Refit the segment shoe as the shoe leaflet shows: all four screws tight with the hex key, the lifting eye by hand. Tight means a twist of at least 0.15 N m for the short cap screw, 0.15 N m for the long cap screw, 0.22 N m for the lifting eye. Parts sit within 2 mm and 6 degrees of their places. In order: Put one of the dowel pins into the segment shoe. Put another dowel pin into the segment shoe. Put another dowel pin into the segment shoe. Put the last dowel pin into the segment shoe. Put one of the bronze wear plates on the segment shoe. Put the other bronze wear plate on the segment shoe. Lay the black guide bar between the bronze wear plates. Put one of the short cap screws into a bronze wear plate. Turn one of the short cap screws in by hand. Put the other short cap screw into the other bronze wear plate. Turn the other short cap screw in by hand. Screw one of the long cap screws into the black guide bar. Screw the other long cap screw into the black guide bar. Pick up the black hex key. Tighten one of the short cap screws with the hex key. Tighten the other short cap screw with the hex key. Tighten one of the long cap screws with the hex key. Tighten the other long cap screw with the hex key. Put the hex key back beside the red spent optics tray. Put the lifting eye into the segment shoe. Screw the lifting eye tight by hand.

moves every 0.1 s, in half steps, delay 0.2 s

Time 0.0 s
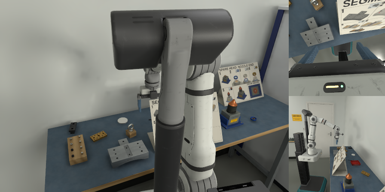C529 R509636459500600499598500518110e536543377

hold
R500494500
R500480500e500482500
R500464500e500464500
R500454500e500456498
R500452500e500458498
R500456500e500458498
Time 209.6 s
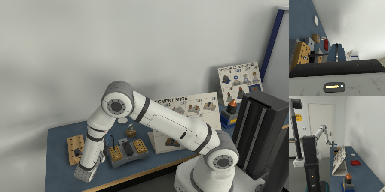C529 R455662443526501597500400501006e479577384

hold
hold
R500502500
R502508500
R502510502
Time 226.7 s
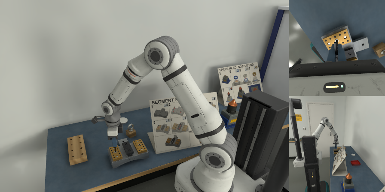C529 R462677439500600499504501600006e514547409

R500502500498612500500
R500502502500612500500
R500500502500612500500
R500500502500612500500
R500500502500612500500
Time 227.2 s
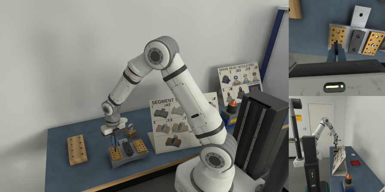C529 R462677439500600500588500547006e514547409

R502500502500610500500
R502500502500606500500
R502500502502580500500
R502500502502552500500
R502500502502540500500
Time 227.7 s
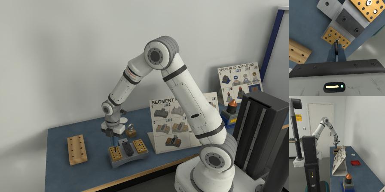C529 R462677439499600499586500448006e514547410

R502500502500538498500
R502500502500536498500
R502500502500536498500
R502500500502536500500
R500500500500496500500
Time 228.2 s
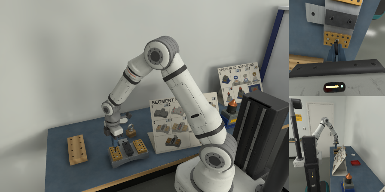C529 R462677439499600499557500418006e514547410

hold
hold
hold
hold
hold
R500502500500506500500
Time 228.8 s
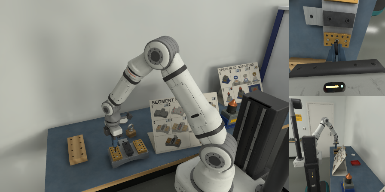C529 R462677439499600499552500415006e514547410

R500502500500534500500
R500502500500562500500
R500502500498574500500
R500502500498578500500
R500502500500578500500
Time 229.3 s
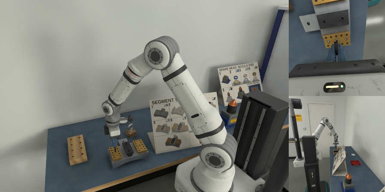C529 R462677439499600500524500403006e514547410

R500502500500574500500
R500500500498546500500
R500500500498516500500
hold
hold
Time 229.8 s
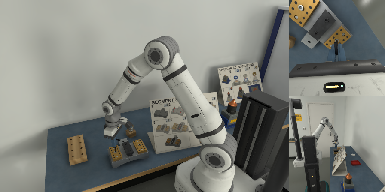C529 R462677440499600499468499405006e514547410

R500492500
R500486500500496500500
R500488500500470500500
R500496500502438500500
R500500500502412500500
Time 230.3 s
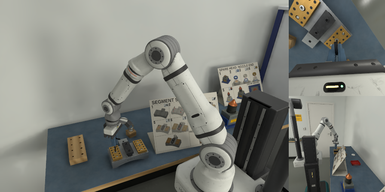C529 R462676440499600499471499404006e514547409

R500500500500396500500
R500498500500392500500
R500500500502390500500
R500500500502388500500
R500500500500390500500
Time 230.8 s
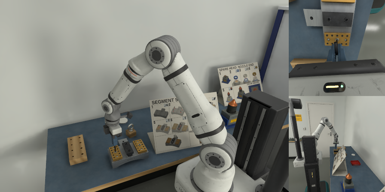C529 R462675440500600499556500417006e515546409

R500500500500390500500
R500500500500388500500
R500498500502388500500
R502498500502390502500
R502500500500390500500
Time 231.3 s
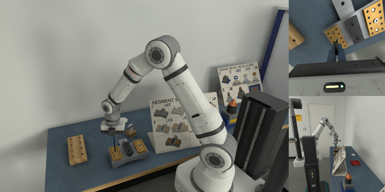C529 R461675440500600499600500507006e515546409

R500500500502390500500
R498500500502388500500
R500500500502388500500
R500500500502390500500
R500500500500390500500
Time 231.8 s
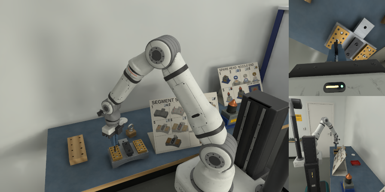C529 R462675439499600499544501590006e515546409

R500498500500388500500
R500498500502388500500
R502500500502390500500
R500500500502390500500
R500500500502388500500
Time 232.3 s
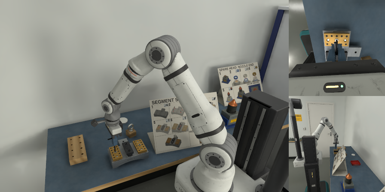C529 R462675440500600499454500589006e515546409

R500500500502388502500
R500500500500390502500
R500498500500398500500
R500500500502434500500
R500500500
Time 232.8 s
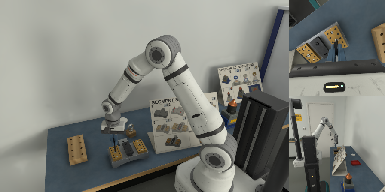C529 R462675440499600499400499495006e515546409

R500500500500496500500
hold
hold
hold
R502504500
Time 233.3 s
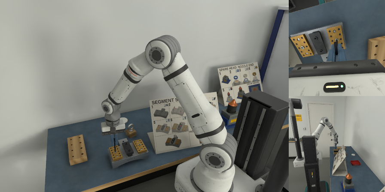C529 R462676440499600499403499476006e515546409

R502508500500500498500
R502508500
hold
R502502500
R502502500500502500500
R502504498500526498500
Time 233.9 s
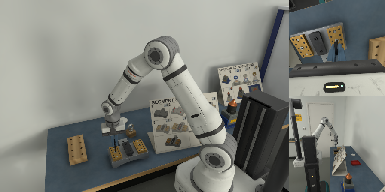C529 R462677440500600500403500476006e514547409

R502502498500556498500
R502500500500582500500
R502500500498598500500
R500500500498584500500
R500500500500556498500
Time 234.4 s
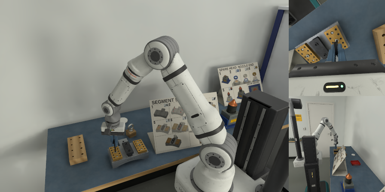C529 R462677440500600500400500504006e514547409

R500500500500540498500
R500500500500538500500
R500500500500538502500
R500500500500538500500
R500500500498560500500
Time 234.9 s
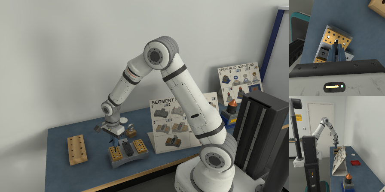C529 R462677440500600500423500564006e514547409

R500500500498590500500
R500500500500606500500
R500500500500610500500
R500500500500610500500
R500500500500612502500
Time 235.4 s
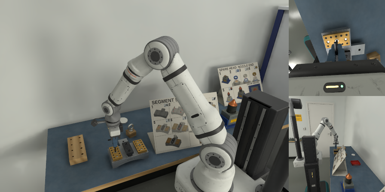C529 R462677439500600500480500598006e514547409

R500500500500612500500
R500500502500610500500
R500500502500610500500
R500500502500612502500
R500500502500612502500
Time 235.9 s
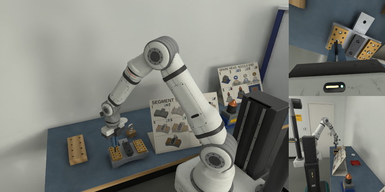C529 R462677439500600500574500567006e513547409

R500500502500610500500
R502500502500586500500
R502500502502556500500
R502500502502540500500
R502500502500536498500
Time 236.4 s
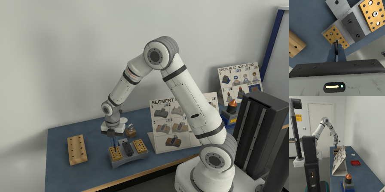C529 R462677439500600499597500476006e514547410

R502500502500536498500
R502500502502536500500
R502500502502536500500
R502500502500536498500
R502500502500536498500
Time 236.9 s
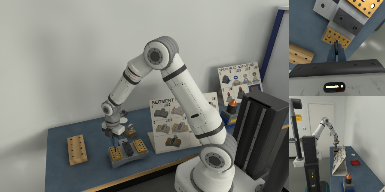C529 R462677439499600500582500443006e514547410

R502500502502536498500
R502500500502536500500
R502500502500536500500
R502500502500536498500
R502500502500536498500
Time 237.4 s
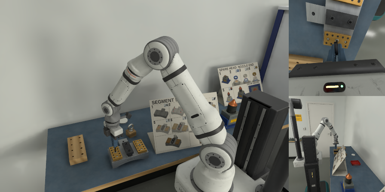C529 R462677439500600500558500418006e514547409

R502500500502536498500
R502498500502538500500
R502498500500536500500
R502498502500538498500
R502498500500562498500
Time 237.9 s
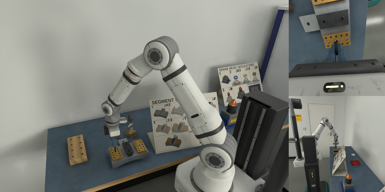C529 R462678439500600500526500404006e514547409

R502498500500588500500
R504498500500568500500
R502498500500528498500
R502498500500506498500
hold
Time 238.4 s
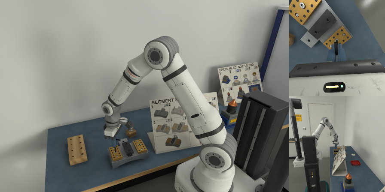C529 R462678440499600500470500404006e514547409

hold
R502494500
R502486500500498498500
R502486500500474498500
R502494500500442500500
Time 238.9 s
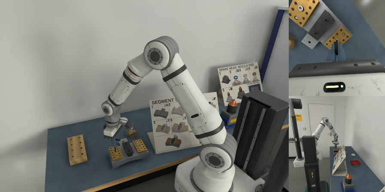C529 R462677440500600500468500405006e514547409

R500500500500416500500
R500500500502400500500
R500500500502392500500
R500500500500390500500
R500500502500390500500
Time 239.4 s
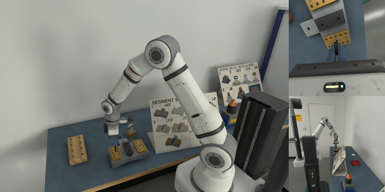C529 R462676440500600500525500403006e515546409

R500498502500390500500
R500498500500390498500
R500500500500388498500
R500500500500388500500
R500500500500390500500
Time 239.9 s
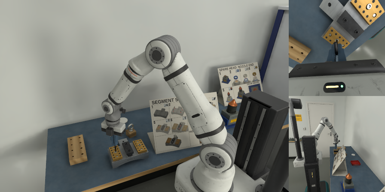C529 R462675440500600500596500472006e515546409

R500500498502390500500
R500500498502388500500
R500498500500388500500
R500498502500390500500
R500500502500390500500
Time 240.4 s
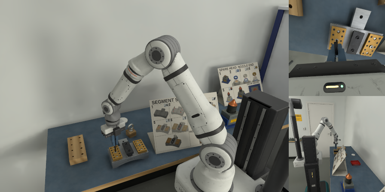C529 R462676439500600500572500569006e515546409

R500500500502388498500
R500500500502388500500
R500500498500390500500
R500500500500390500500
R500500500502388500500
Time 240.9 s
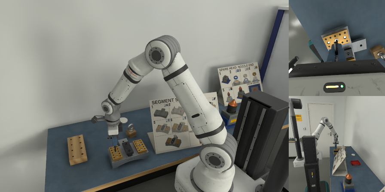C529 R462676440500600500487500599006e515546409

R500498500502388500500
R500498500500390500500
R500500500500390500500
R500500500502392500500
R500500500502426500500
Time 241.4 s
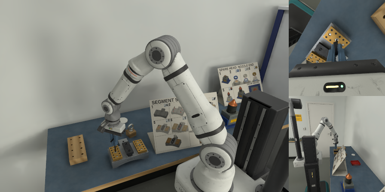C529 R462675440500600500404500529006e515546409

R500498500500470500500
hold
R500500500
hold
R500504500
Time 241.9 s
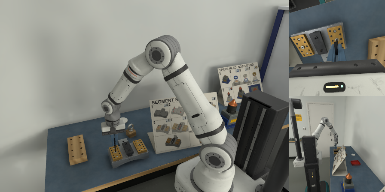C529 R462676440500600500403500476006e515546409

R500508500
R500508500
hold
R502502500
R502504500
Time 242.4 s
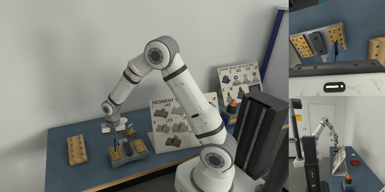C529 R462677440500600500403500476006e514547409

R502504498500512498500
R502502498500540498500
R502502498500570498500
R502502498498594500500
R502502500498608500500
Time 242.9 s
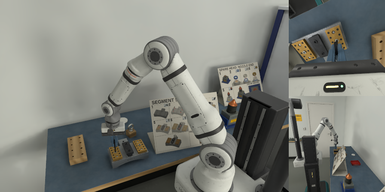C529 R462678440500600501400500496006e513547409

R502502500498612500500
R500500500498612500500
R500500500498612500500
R500500500498610500500
R500500500500610500500
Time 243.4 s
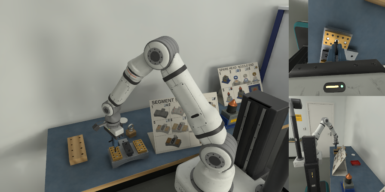C529 R462678440500600500443500582006e514547409

R500500500500612500500
R500500500498612500500
R500500500498610500500
R500500500500610500500
R500500500500610500500
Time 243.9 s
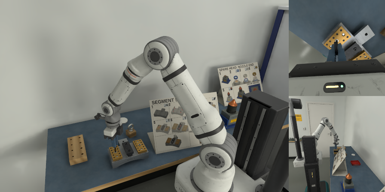C529 R462678439500600500533500594006e513547410

R500500500500612500500
R500500500500612500500
R502500500500610500500
R502500502500610502500
R502500502500612500500
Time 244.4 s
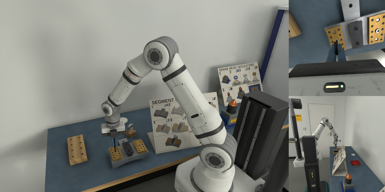C529 R462678439500600500598500519006e513547409

R502500502500612500500
R502500502500610500500
R502500502500596500500
R502500500500568498500
R502500500500546498500
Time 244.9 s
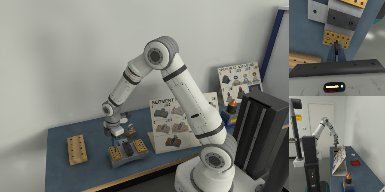C529 R462678439499600500559500420006e514547410

R502500500500538498500
R502500500500536498500
R502500500500536498500
R502500500500550500500
R502500500500580500500
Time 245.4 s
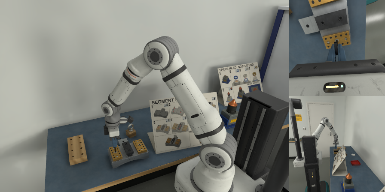C529 R462678439500600500520500402006e513547409

R502500500500582498500
R502500500500544498500
R502500500500512498500
hold
hold
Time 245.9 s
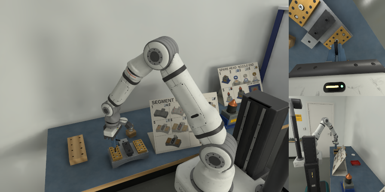C529 R462678439500600500470500405006e513547409

R504492500
R504486500500492500500
R504488498500460500500
R502496500500424498500
R498500500500408498500
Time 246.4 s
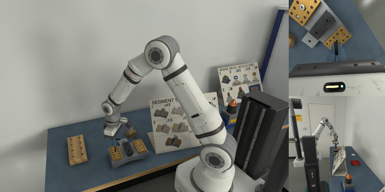C529 R462676439500600500474500403006e514547409

R498500500500406500500
R500498500500406500500
R500498500500406500500
R498500500500406500500
R500500500500404500500
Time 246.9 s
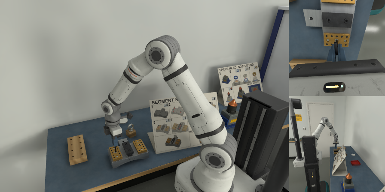C529 R462676439500600500549500413006e514547409

R500500500500404500500
R500500500500406500500
R500500500500406500500
R500498500500412500500
R500498500500444500500
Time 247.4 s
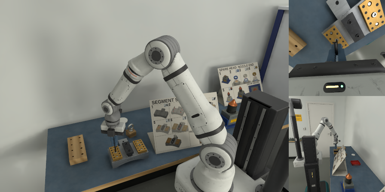C529 R462676439500600500600500492006e514547409

hold
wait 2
R500500500
R500502500502500500500
R500506500
R500508500
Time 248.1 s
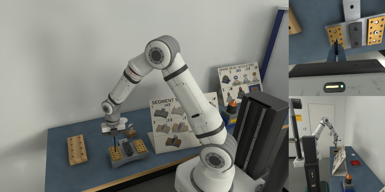C529 R462676439500600500597500525006e514547409

R500506500
hold
R500502500
R500504500
R500504502500514500500
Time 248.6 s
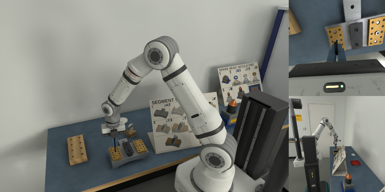C529 R462677439500600500597500525006e514547409

R500502502500542500500
R500502502500554500500
R500502500500544500500
R500502500500532500500
R500502500500528500500
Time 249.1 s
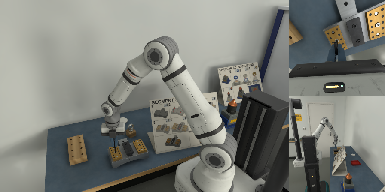C529 R462678439500600500600500501006e513547409

R500502500500528500500
R500502500500528500500
R500502500500528500500
R500502500500528500500
R500502500500528500500
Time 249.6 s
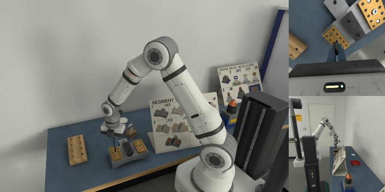C529 R462678439500600500597500477006e513548409

R500502500500530502500
R500502500500524502500
hold
hold
R500502500500486502500
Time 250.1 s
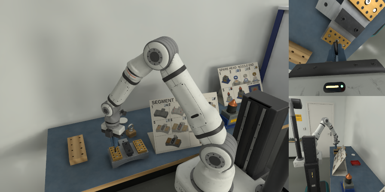C529 R462678439500600500589500454006e513548409

R500500500500472502500
R500488500500478500500
R502474500
R504464502
R510464504
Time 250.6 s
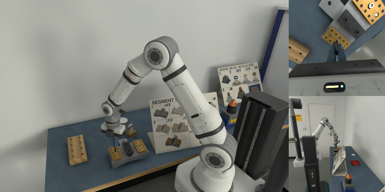C529 R462677439500600500593500464006e514547409

R524478511
R541492518
R561500524
R573502531
R581504533
